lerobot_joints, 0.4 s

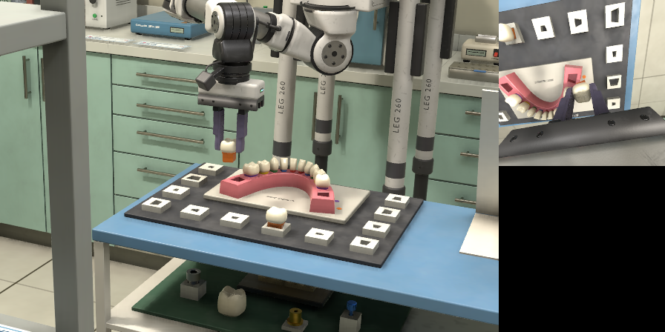R joints 45 110 -89 95 -71 89 40, 760 38 108, 0 0 -100, 17 -99 0, 29. Torso joints 581. Camera 2031 738 554, -84 -44 -32, -47 88 3
{"j1.pos": 45.4, "j2.pos": 109.6, "j3.pos": -88.7, "j4.pos": 95.4, "j5.pos": -70.6, "j6.pos": 89.4, "j7.pos": 40.2, "grip.pos": 27, "t1.pos": 580.7}

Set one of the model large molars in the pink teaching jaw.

{"j1.pos": 42.2, "j2.pos": 109.5, "j3.pos": -89.0, "j4.pos": 93.7, "j5.pos": -70.7, "j6.pos": 89.6, "j7.pos": 63.6, "grip.pos": 21, "t1.pos": 580.1}
